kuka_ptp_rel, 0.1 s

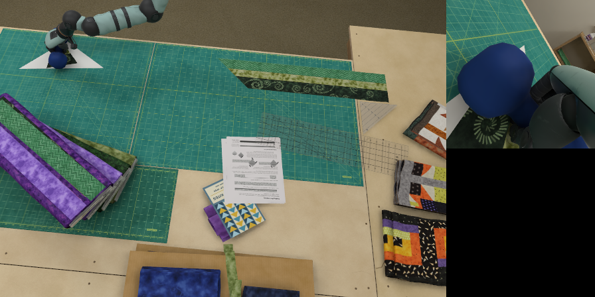R joints 59 22 77 41 -59 -33, 203 -560 18, -24 -7 -97, 29 -96 0, 0, tips 16 39 121, 21 54 124, 5 49 123, -12 58 122, -32 67 109. Torso joints 395. Base. Camera 1276 208 1296, -47 -1 -88, -9 99 4

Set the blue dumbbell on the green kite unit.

; hold
